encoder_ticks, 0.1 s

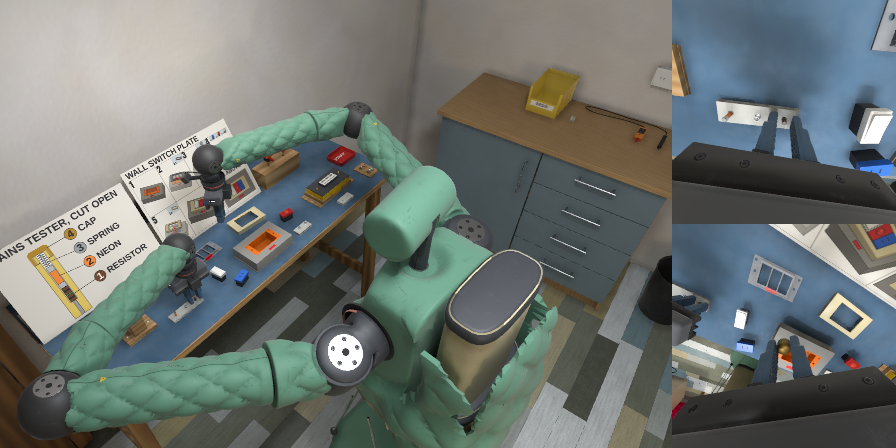R joints 102 19 -88 99 -78 93 -145, 707 110 993, 0 0 -100, 72 -69 0, 18. L joints 113 62 -117 126 94 -78 61, 621 300 843, 0 0 -100, 0 -100 0, 19. Torso joints 508. Camera -307 646 1987, 51 -52 -69, -72 -70 0
3210,2260,1044,3175,1157,3112,397,18,3336,2754,716,3476,3123,1156,2738,19,508

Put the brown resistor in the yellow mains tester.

3210,2260,1044,3175,1157,3112,397,12,3336,2754,716,3477,3124,1156,2738,16,508
